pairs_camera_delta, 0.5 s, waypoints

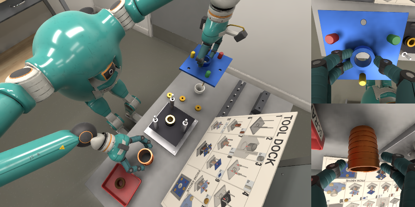R -43 200 540, 71 47 53, 24 -86 44, 64, tips 0 -41 145, 12 40 146, -12 40 147. L 172 -157 497, 6 47 88, -61 72 -34, 34, tips 0 26 145, 12 -25 146, -12 -24 146. Base. Camera 634, -6 -47 -88

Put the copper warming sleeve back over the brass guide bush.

R: position x=+4 y=-1 z=+0 rotation rx=+12.3 ry=-13.9 rz=+27.1 grip=+2 thumb thumb_x=+0 thumb_y=-1 thumb_z=+0 index index_x=+0 index_y=+1 index_z=+0 middle middle_x=+0 middle_y=+1 middle_z=-1 | L: position x=+0 y=-1 z=-1 rotation rx=-0.1 ry=+0.1 rz=+0.0 grip=-15 thumb thumb_x=+0 thumb_y=-40 thumb_z=-21 index index_x=+0 index_y=+32 index_z=-14 middle middle_x=+0 middle_y=+29 middle_z=-12 | base forward=+0 left=+0 turn_left=+0.0
